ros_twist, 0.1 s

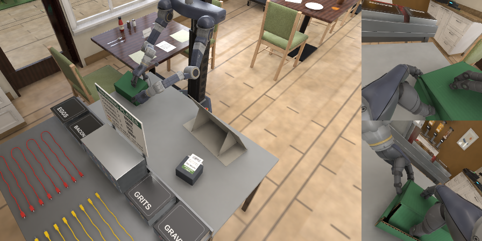R 583 29 893, 16 1 -99, 99 4 16, 83, tips 15 -1 125, 24 97 126, 6 98 125, -9 40 63, -22 40 57. L 660 104 861, -25 -70 -67, -97 15 20, 83, tips 17 2 125, 24 -98 126, 6 -95 125, -10 -41 63, -21 -40 57. Base. Camera 1352 1228 2035, -47 -47 -75, -71 71 0

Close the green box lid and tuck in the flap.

right_twist: {linear: {x: -0.052, y: 0.004, z: -0.029}, angular: {x: -0.03, y: 0.36, z: -0.01}}
right_gripper: {position: 0.096}
right_thumb: {thumb_x: 0.001, thumb_y: -0.020, thumb_z: -0.006}
right_index: {index_x: 0.001, index_y: 0.012, index_z: -0.001}
right_middle: {middle_x: 0.001, middle_y: 0.011, middle_z: -0.001}
right_ring: {ring_x: 0.000, ring_y: 0.000, ring_z: 0.000}
right_little: {little_x: 0.005, little_y: -0.005, little_z: 0.010}
left_twist: {linear: {x: 0.000, y: 0.000, z: 0.000}, angular: {x: 0.00, y: 0.00, z: 0.00}}
left_gripper: {position: 0.082}
left_thumb: {thumb_x: 0.000, thumb_y: 0.000, thumb_z: 0.000}
left_index: {index_x: 0.000, index_y: 0.000, index_z: 0.000}
left_middle: {middle_x: 0.000, middle_y: 0.000, middle_z: 0.000}
left_ring: {ring_x: 0.000, ring_y: 0.000, ring_z: 0.000}
left_little: {little_x: 0.000, little_y: 0.000, little_z: 0.000}
cmd_vel: {linear: {x: 0.000, y: 0.000}, angular: {z: 0.00}}
